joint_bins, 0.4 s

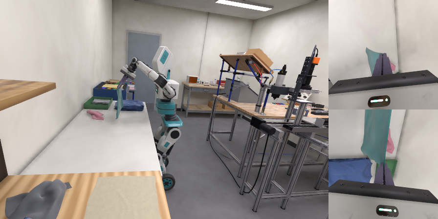R joints 131 33 -93 98 -83 91 -25, 513 -131 1194, 53 -1 -85, 85 0 53, 3. L joints 135 55 -99 101 98 -90 -45, 514 283 1195, 53 0 -85, 85 0 53, 2. Torso joints 331. Base. Camera 393 1734 1455, -19 -94 -29, -98 17 9

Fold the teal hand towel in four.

128 128 128 128 128 128 128 0 128 128 128 128 128 128 128 0 128 128 128 128
